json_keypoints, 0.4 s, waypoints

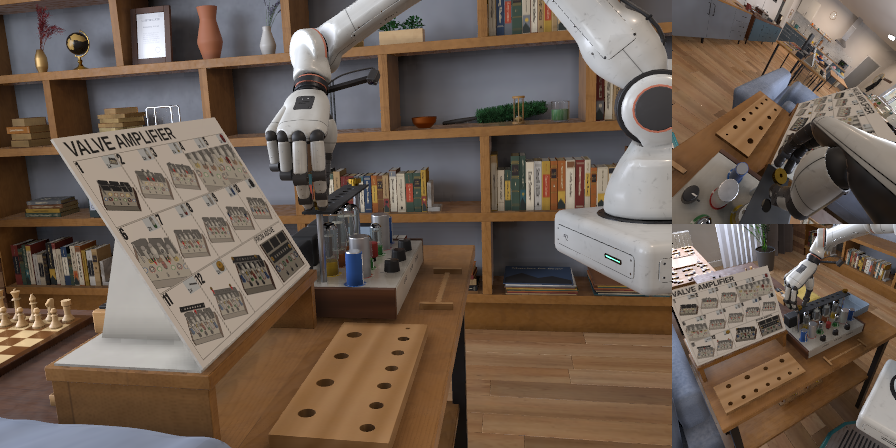R 608 -134 994, 0 0 -100, 33 95 0, 28, tips 22 41 176, 34 90 178, 9 91 178, -14 57 94, -31 55 85. Base. Camera 700 1028 1178, -10 -98 -20, -99 12 -6
{"arm": {"points": [607.5, -134.0, 1114.1, 599.7, -156.4, 994.1, 615.4, -111.0, 994.2], "thumb": [21.6, 41.4, 176.2], "index": [34.0, 90.5, 178.2], "middle": [8.9, 91.1, 178.0], "ring": [-14.0, 56.9, 93.8], "little": [-30.6, 55.2, 84.8]}, "base": [0.0, 0.0, 0.000]}

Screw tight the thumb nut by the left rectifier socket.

{"arm": {"points": [607.6, -134.0, 1113.9, 601.6, -151.1, 993.8, 613.6, -116.5, 993.9], "thumb": [21.7, 46.0, 176.9], "index": [34.0, 82.8, 178.2], "middle": [8.9, 82.7, 178.1], "ring": [-14.0, 57.0, 93.9], "little": [-30.4, 55.2, 84.8]}}
